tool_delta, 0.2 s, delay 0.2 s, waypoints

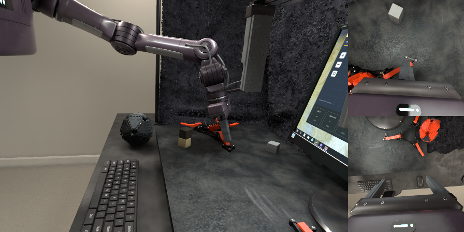R 94 23 165, 0 100 0, 15 0 -99, 110. L 183 252 623, 30 94 -13, -40 0 -92, 0. Camera 286, 1 29 96, 100 -4 0

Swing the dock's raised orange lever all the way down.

R500500500500500500500 L520500443500500500540
